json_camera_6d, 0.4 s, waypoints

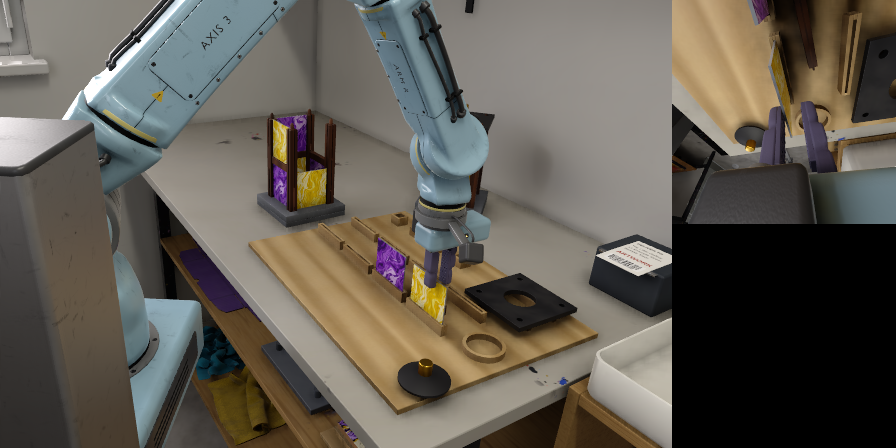R 140 77 836, -3 91 41, 88 -17 45, 16. Base. Camera 504, 3 -91 -42
{"arm": {"position": [0.140, 0.077, 0.836], "rotation": [-0.479, -0.377, 0.793, 0.878, -0.174, 0.447], "gripper": 0.016}, "base": [0.000, 0.000, 0.000]}

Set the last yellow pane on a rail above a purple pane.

{"arm": {"position": [0.140, 0.081, 0.838], "rotation": [-0.478, -0.377, 0.793, 0.878, -0.174, 0.447], "gripper": 0.016}, "base": [0.000, 0.000, 0.000]}
